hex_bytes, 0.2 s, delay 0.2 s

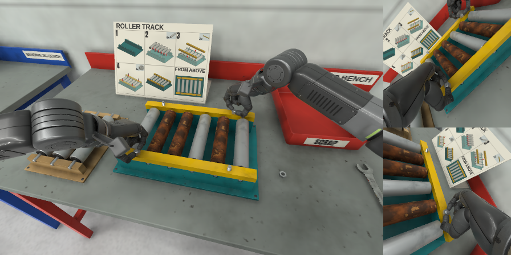R 133 393 459, 0 100 0, -56 0 83, 5, tips 18 33 106, 18 61 107, 7 45 63, -10 42 56, -22 42 51. L -163 392 298, 0 100 0, -43 0 -90, 5, tips 18 -33 106, 18 -61 108, 7 -45 62, -10 -42 56, -22 -41 51. Base. Camera 461, -2 71 71, 100 3 0

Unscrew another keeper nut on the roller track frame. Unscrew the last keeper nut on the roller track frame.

7FC80A8047FC808509FFF8008008008008008008008008008008008008008008007FE8097F47ED815502FFF800800800800800800800800800800800800800800800800800800
